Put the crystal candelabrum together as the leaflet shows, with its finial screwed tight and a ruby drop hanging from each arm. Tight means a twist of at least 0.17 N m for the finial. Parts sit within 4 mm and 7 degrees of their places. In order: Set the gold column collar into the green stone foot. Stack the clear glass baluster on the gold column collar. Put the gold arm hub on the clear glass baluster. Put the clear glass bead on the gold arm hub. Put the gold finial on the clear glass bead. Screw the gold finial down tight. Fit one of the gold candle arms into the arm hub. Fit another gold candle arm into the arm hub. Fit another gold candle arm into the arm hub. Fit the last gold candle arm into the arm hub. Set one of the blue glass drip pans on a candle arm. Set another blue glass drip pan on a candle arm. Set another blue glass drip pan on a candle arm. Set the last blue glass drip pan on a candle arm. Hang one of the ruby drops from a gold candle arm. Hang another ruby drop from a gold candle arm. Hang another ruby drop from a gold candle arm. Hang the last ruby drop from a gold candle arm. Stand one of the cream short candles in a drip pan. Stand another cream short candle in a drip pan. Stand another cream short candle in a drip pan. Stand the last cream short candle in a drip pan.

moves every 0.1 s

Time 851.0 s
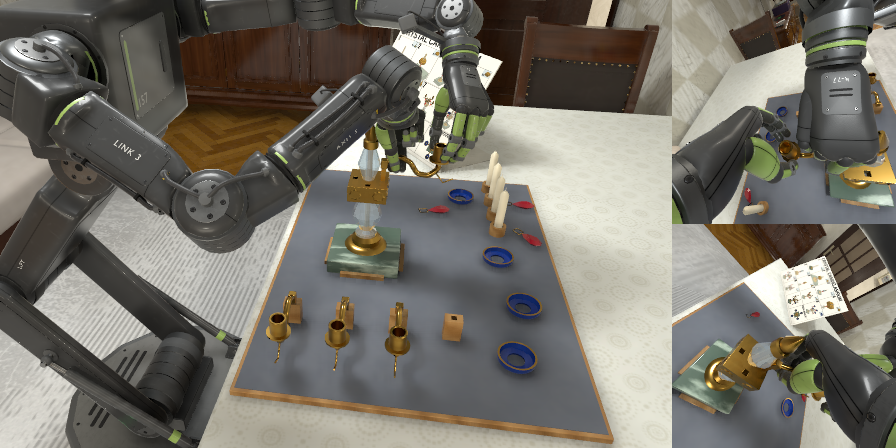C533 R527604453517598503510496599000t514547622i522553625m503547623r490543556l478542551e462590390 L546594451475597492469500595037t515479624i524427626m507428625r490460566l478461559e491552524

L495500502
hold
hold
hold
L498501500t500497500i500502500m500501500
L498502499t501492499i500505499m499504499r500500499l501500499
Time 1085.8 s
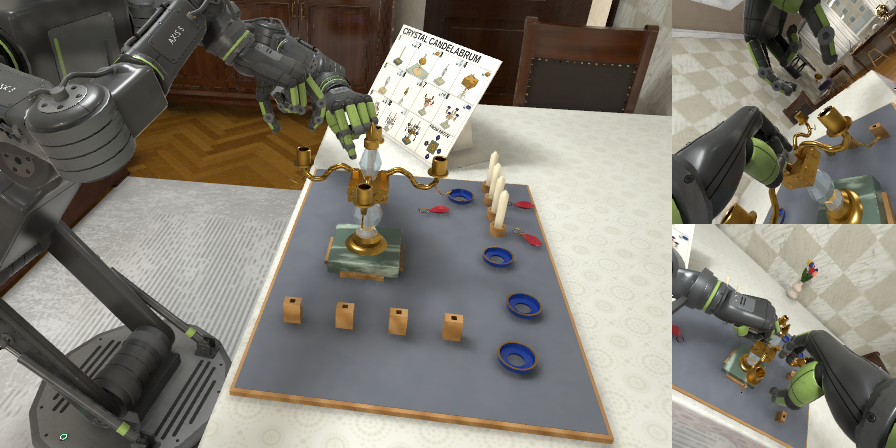C533 R484584452516599498598484493049t515515624i524579625m506578625r490540566l479539560e428562385 L509599461527573438489567574000t521456580i517452624m506457574r490460566l478461560e460583576

R497494472500497503500t500497500i500502500m500503500 L492471520503497503500
R499497470500497503500 L492474524504497503500
R501499470500496502500t500497500i500503500m500503500 L491480526505497503500
R503502470500497502500 L490485529505496504500
R504505470500497503500t501497500i500503500m500503500e483499483 L489489532505496504500
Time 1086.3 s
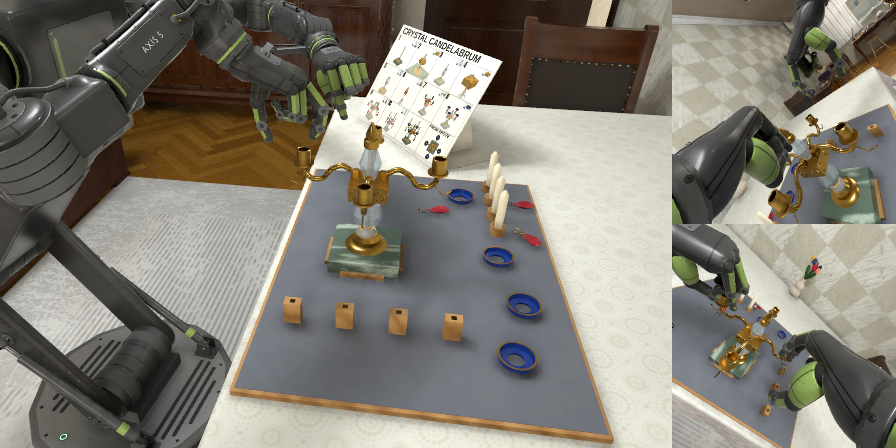C533 R484583437511599499599489499056t514511624i524582625m506582625r490540566l479539560e419563374 L505587475526579445480560577000t521456580i517452624m506457574r490460566l478461560e455568588

R504507470500497503500 L489493534505496504500
R505508470500497502500t500497500i500503500m500503500 L489496535505496505500
R505509470500496502500 L489498536506497505500
R505509469500496503500t500497500i500503500m500503500 L489498536506497504500
R505509470500497502500 L490497535505496504500
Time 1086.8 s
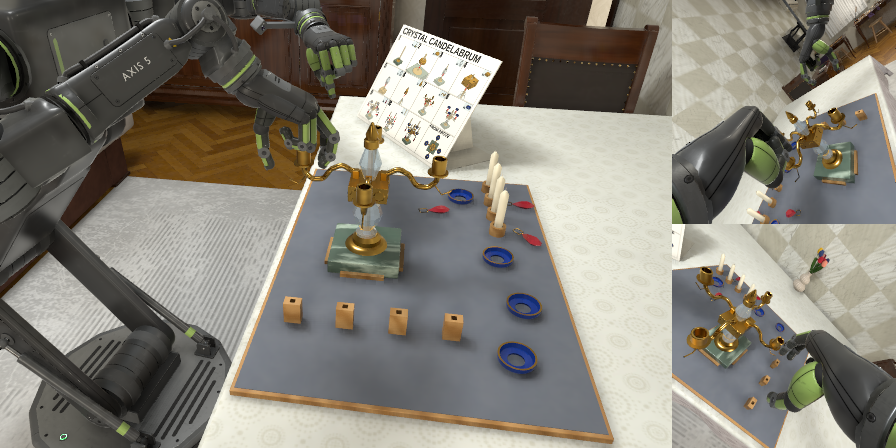C533 R487587421505600499600495506064t515508624i524586625m506586625r490540566l479539560e409566367 L499584495523586455470550581000t521456580i517453624m506457574r490460566l478461560e442564600

R504510471500497502500t500497500i500503500m500503500 L489498534505496504500
R505511471500497503500 L489498534506496504500
R506509471500497502500t500497500i500502500m500502500 L489498534506496505500
R505508474500497502500t500498500 L490498534505496505500
R504506478500497502500i500501500m500501500 L490498534505496504500
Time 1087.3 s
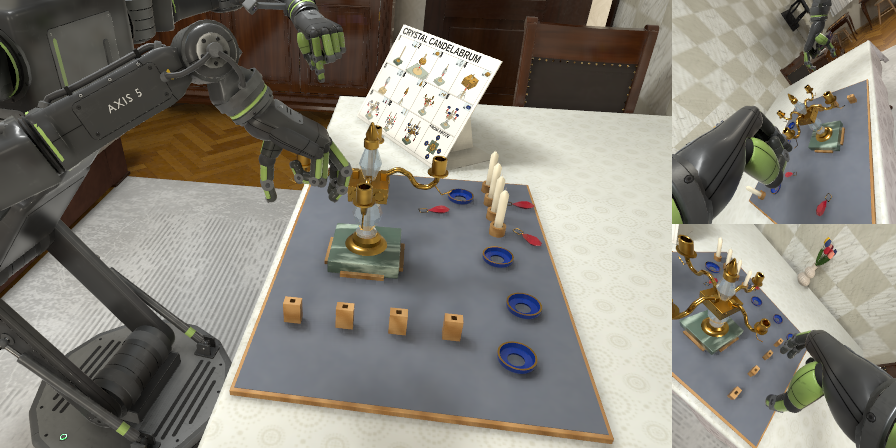C533 R490592406501600500599499512071t515504624i524589625m506589625r490540566l479539560e404568363 L494583514519592465460540582000t521456580i517453624m506457574r490460566l478461560e429562609

R503504485500498501500 L490498535506496504500
R501503491e499494499 L490498536506496505500
R499502495 L490498536505496505500
R499500498500500500500 L490498535505496504500
R499501500 L490498534506496504500
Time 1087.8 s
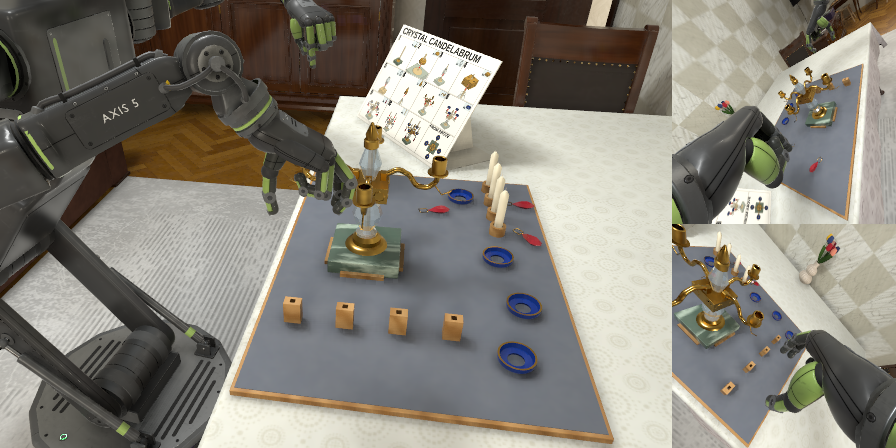C533 R491592401499600500599501513071t515504624i524590625m506590625r490540566l479539560e403568362 L489582534514596475450528582000t521456580i517453624m506457574r490460566l478461560e416561614

L491499534506496504500
L491499531505496504500e487503503
L492498527504497504500
L494499519503498503500
L496499511502499501500
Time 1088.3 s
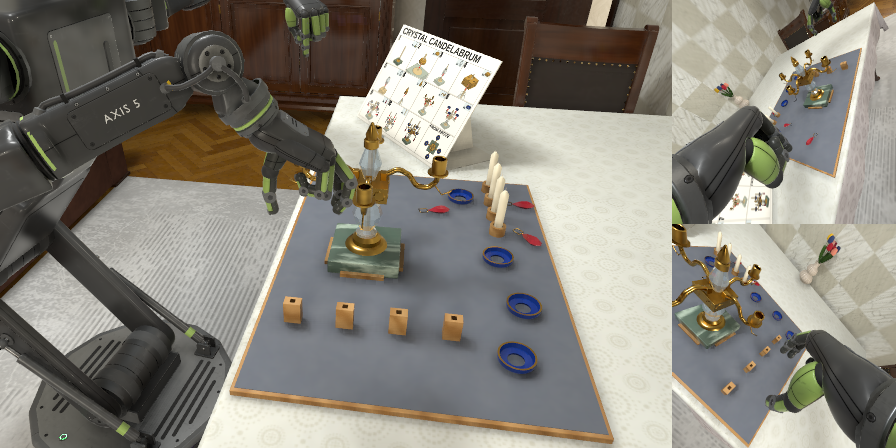C533 R491592401499600500599501514071t515504624i524590625m506590625r490540566l479539560e403568363 L485581550509598484444518581000t521456580i517453624m506457574r490460566l478461560e408562616

L498500505
hold
hold
hold
Lt500500502i500497501m500500501
Lt499502518i499482504m499499512
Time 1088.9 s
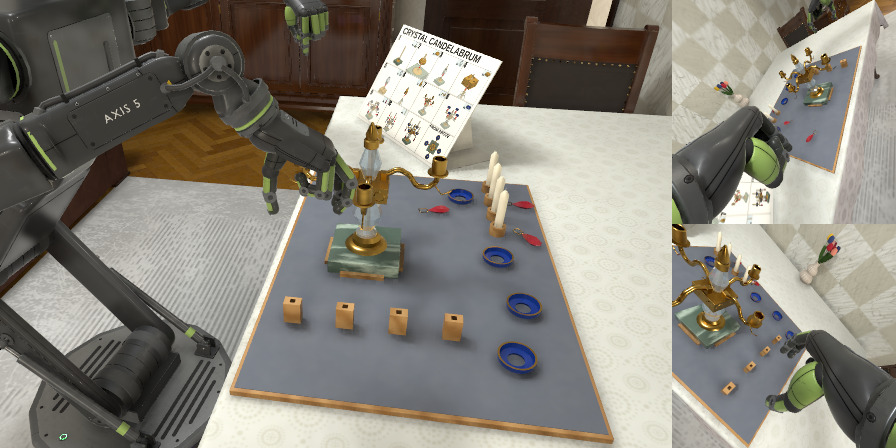C533 R491593401499600500599501514071t515504624i524590625m506590625r490540566l479539560e403568363 L485581551509598485444517581000t521456582i517450625m506457575r490460566l478461560e407562616

Lt497519538i501462504m498485535
Lt495542539i504455500m499463545l501500500
Lt496551522i505462496m501443534
Li506476495m502455515
Lm501474502
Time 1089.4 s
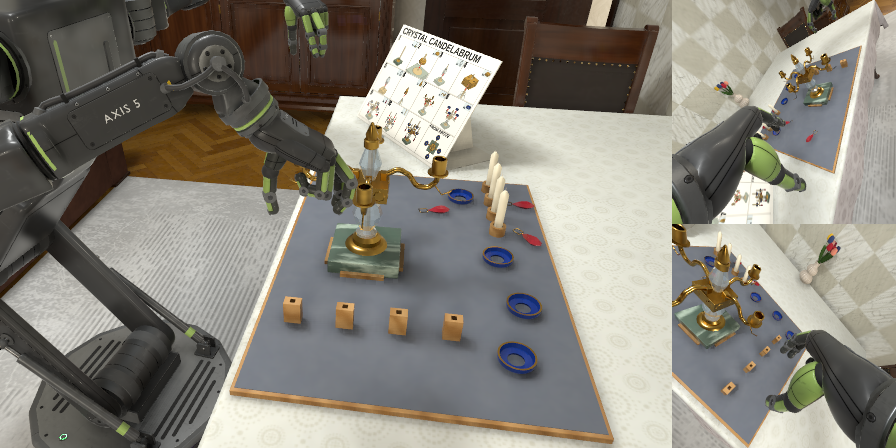C533 R491593401499600500599501514071t515504624i524590625m506590625r490540566l479539560e403568363 L485581551509598485444517581094t516508624i523400626m506399626r490460566l478461560e407562616

Lt499506498i502493498
hold
Lm500499500
Lt500501500 B501499500
B507495503
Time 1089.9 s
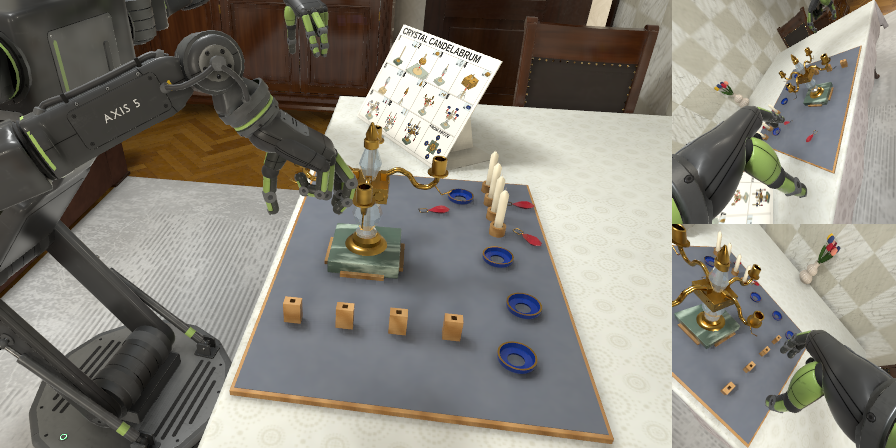C533 R491592401499600500599501514071t515504624i524590625m506590625r490540566l479539560e403568362 L485580551509598485444518581096t515512623i524394624m506394626r490460566l478461560e407562616

B518488507
B530480511
L504502494501500501500 B540474515
L504502495 B547470517
B550467518
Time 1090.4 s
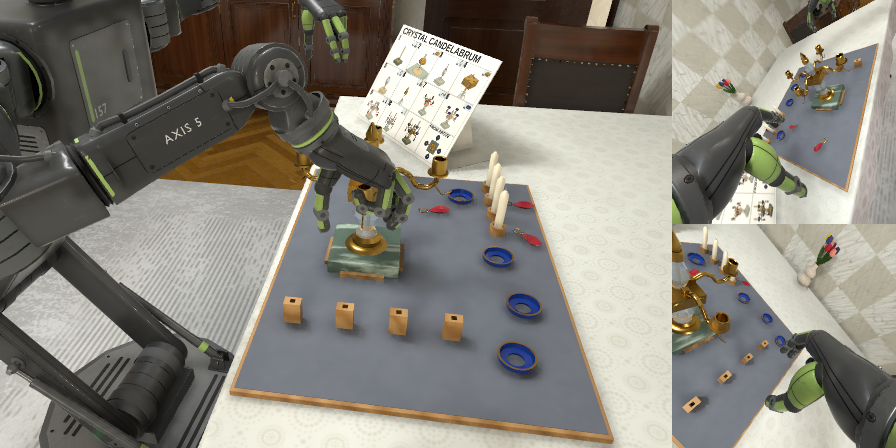C533 R511593389499600500598501518071t515504624i524590625m506590625r490540566l479539560e422568349 L497580539509599486439517578096t515512623i524394624m506394626r490460566l478461560e416562603

B549467519
B546470518
B539475515
B529481511
B518488507
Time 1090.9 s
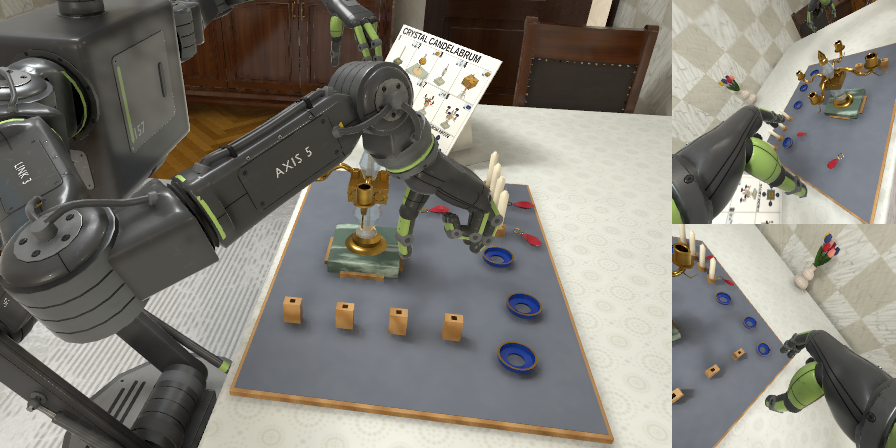C533 R534593379499600500597501524071t515504624i524590625m506590625r490540566l479539560e448568332 L511581527510599487435516574096t515512623i524394624m506394626r490460566l478461560e426562585

hold
hold
hold
hold
hold
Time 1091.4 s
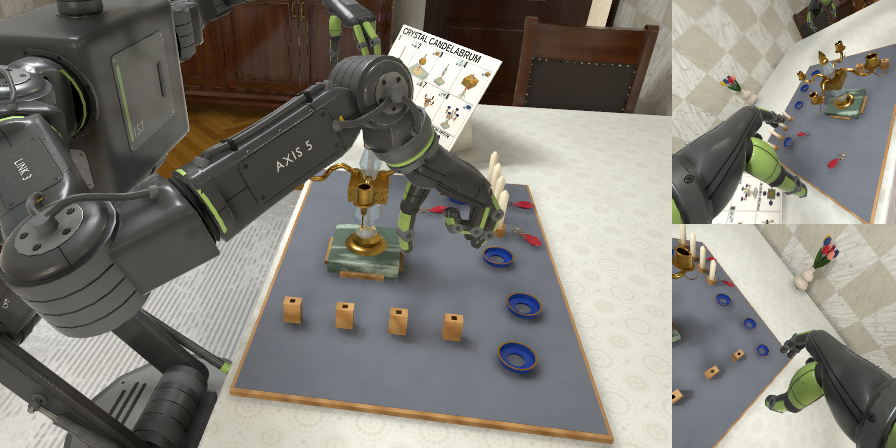C533 R534592380500600499597501524071t515504624i524590625m506590625r490540566l479539560e450568331 L511580528510599486435517574096t515512623i524394624m506394626r490460566l478461560e427562584

hold
hold
hold
hold
hold
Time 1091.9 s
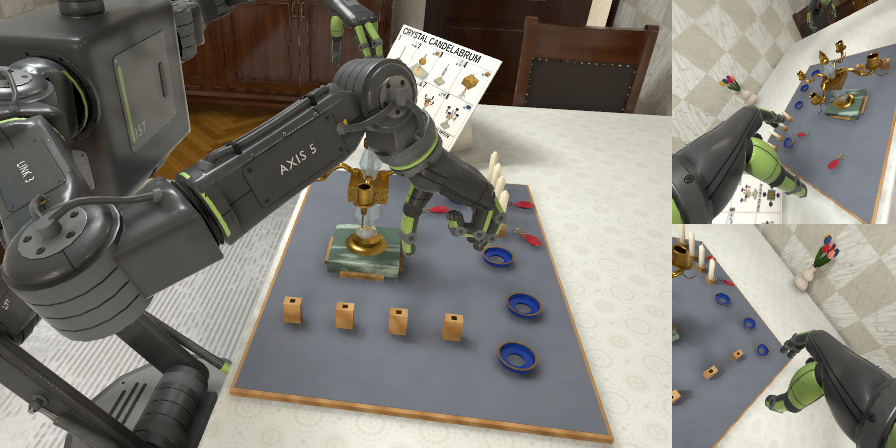C533 R534592379499600500597501524071t515504624i524590625m506590625r490540566l479539560e451568331 L511581528510599486435517574096t515512623i524394624m506394626r490460566l478461560e427562584

R502504500e502495501 Le500493500
R506509500
R511515502
R515522504
R519527505
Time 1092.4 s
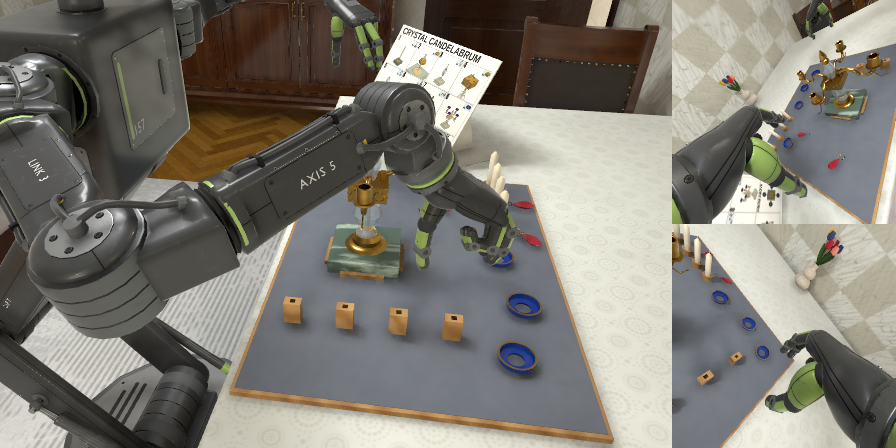C533 R540600381499600500597501524071t515504624i524590625m506590625r490540566l479539560e453570334 L511581528510599486435517574096t515512623i524394624m506394626r490460566l478461560e427560584

R522531505
R523531504
R523531504
R524530505
R525530506
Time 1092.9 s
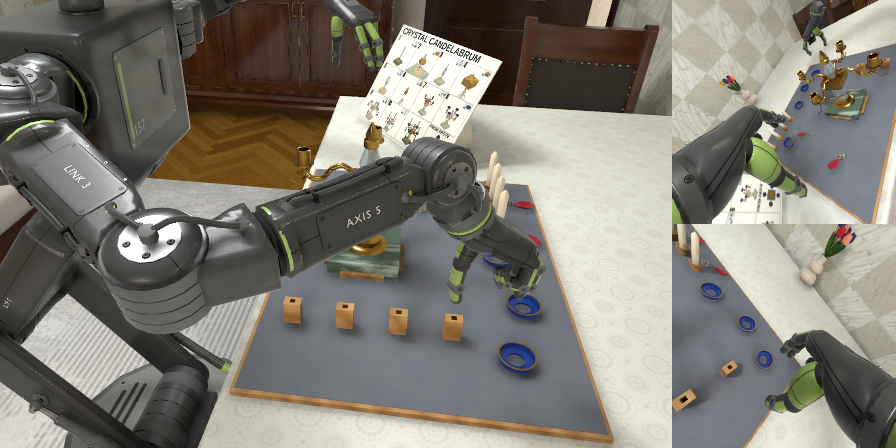C533 R553616383499600500597501524071t515504624i524590625m506590625r490540566l479539560e461577342 L511581528510599486435517574096t515512623i524394624m506394626r490460566l478461560e426560584

R524531505500499499500
R522532504e514506520
R521532504
R521531504
R518529504
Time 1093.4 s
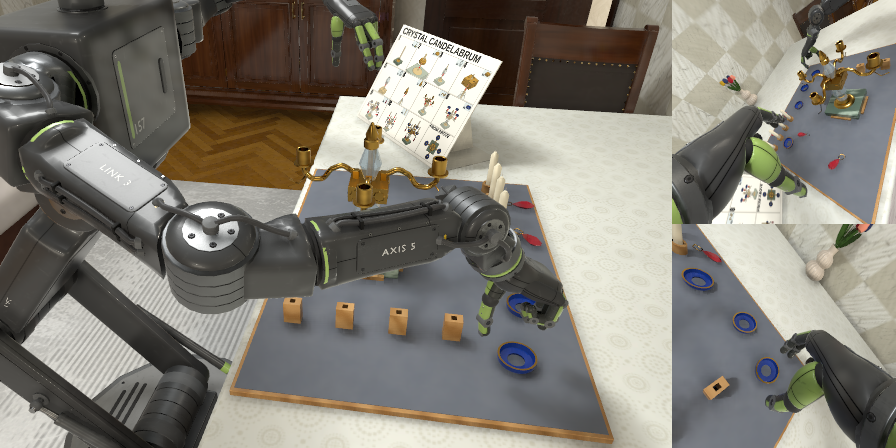C533 R566633386499600500597501525071t515504624i524590625m506590625r490540566l479539560e469582355 L511581528510599486435517574096t515512623i524394624m506394626r490460566l478461560e426560584

R515524503
R510518502
R506510501
R502504500
hold
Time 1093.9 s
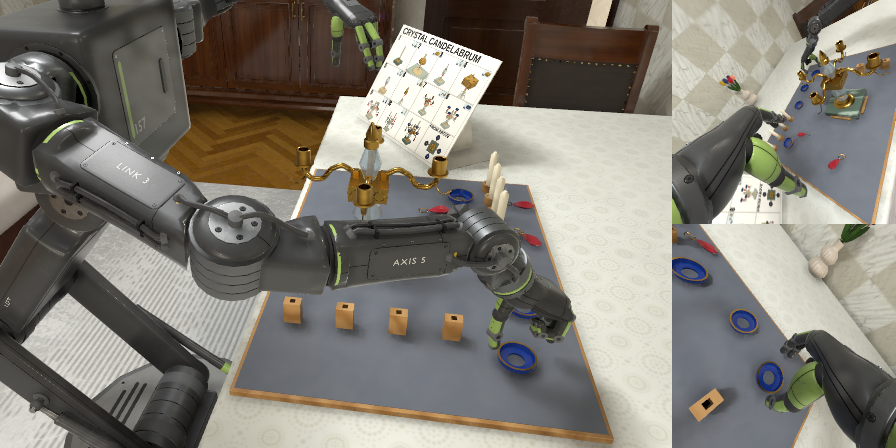C533 R570640387499600500597501525071t515504624i524590625m506590625r490540566l479539560e473585363 L511581528510599486435517574096t515512623i524394624m506394626r490460566l478461560e426560584

hold
R499502499
R500503499
R500505499
R500507499
R500510499
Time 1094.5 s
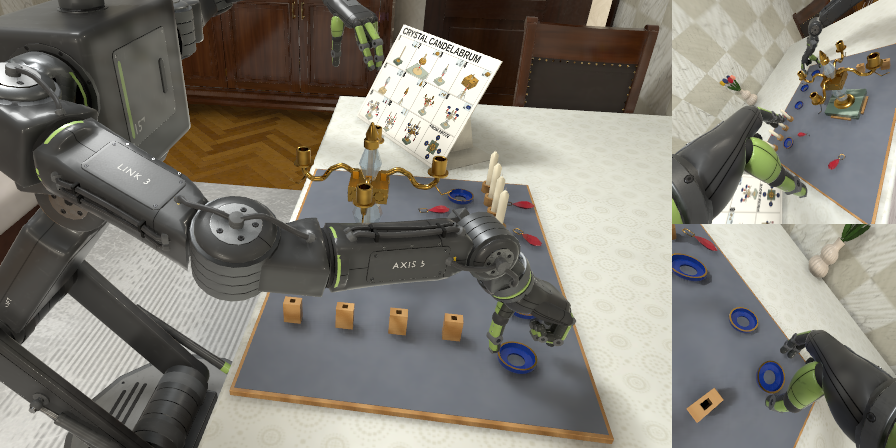C533 R570641387500600500597501525071t515504624i524590625m506590625r490540566l479539560e473586363 L511581528510599486435517574096t515512623i524394624m506394626r490460566l478461560e426560584

R501511499
R501511498
R501511499t500501500
R500510499
R499509499
